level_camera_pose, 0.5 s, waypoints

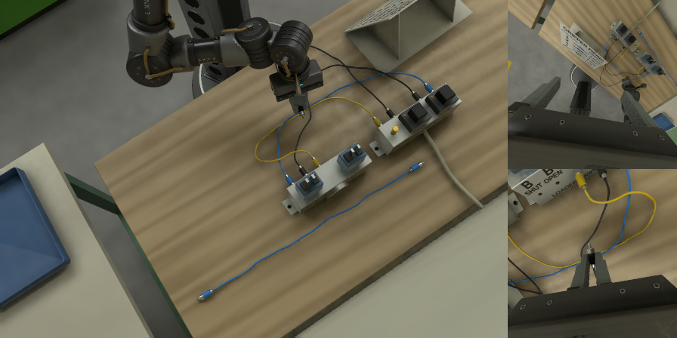R 24 1041 431, 8 97 -24, -94 0 -33, 12. L 268 540 642, 0 100 0, -49 0 -87, 110. Base. Camera 1111, -8 96 26, 100 8 0
R506760358508597476406500467012 L567635410500600500451500413110 B500500500

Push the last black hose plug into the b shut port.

R523765348513597478414500449000 L567635411500600500451500413110
